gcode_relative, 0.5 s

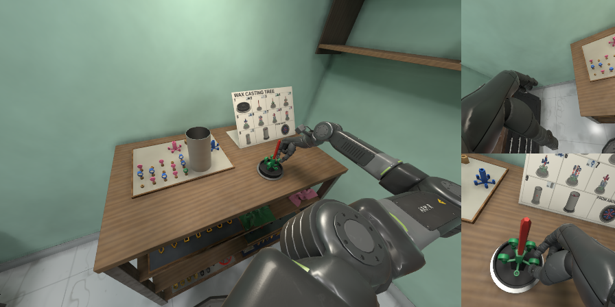R 249 -634 78, 12 35 -93, 83 -55 -10, 6, tips 15 32 125, 16 62 125, 7 45 70, -10 41 63, -22 40 57. L 367 50 510, 0 1 -100, -100 0 0, 96, tips 15 12 123, 21 -106 124, 4 -106 125, -13 -107 122, -28 -104 102. Head -49 37. Camera 95 -68 532, 48 -60 -64, -75 -66 6

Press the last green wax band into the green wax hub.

T1 G91 G1 X-39.5 Y13.0 Z36.9 A-6.1 B3.5 C13.1 S17.5
T1 M100 (thumb) 0.0 -8.1 0.0
T1 M100 (index) -0.8 7.2 0.0
T1 M100 (middle) 0.1 -1.1 2.1
T1 M100 (ring) 0.0 -0.9 1.7
